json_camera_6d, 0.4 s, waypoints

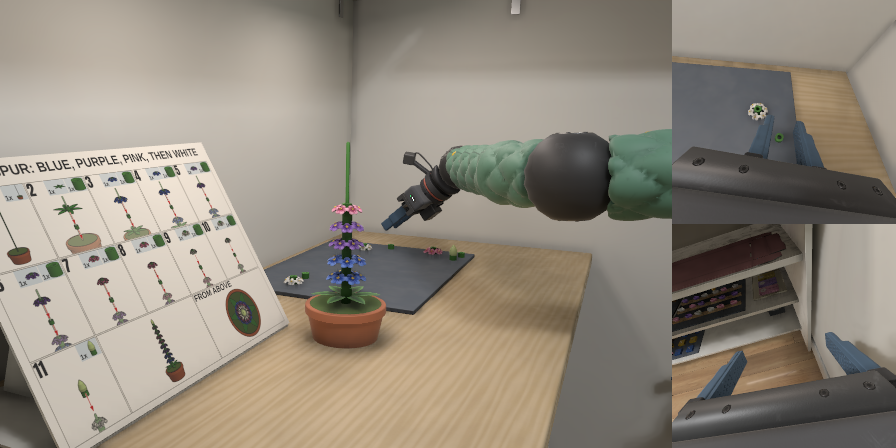R 696 295 1305, -75 45 49, 47 -15 87, 110. L 125 -2 1430, -62 54 56, 60 -13 79, 28. Base. Camera 1082, 1 -98 -18
{"right": {"position": [0.696, 0.295, 1.305], "rotation": [-0.467, -0.878, 0.100, 0.473, -0.153, 0.868], "gripper": 0.110}, "left": {"position": [0.125, -0.002, 1.430], "rotation": [-0.506, -0.828, 0.240, 0.596, -0.134, 0.792], "gripper": 0.028}, "base": [0.000, 0.000, 0.000]}

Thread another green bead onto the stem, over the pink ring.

{"right": {"position": [0.696, 0.295, 1.304], "rotation": [-0.467, -0.879, 0.099, 0.473, -0.153, 0.868], "gripper": 0.110}, "left": {"position": [0.125, 0.039, 1.438], "rotation": [-0.507, -0.827, 0.244, 0.599, -0.135, 0.789], "gripper": 0.028}, "base": [0.000, 0.000, -0.001]}
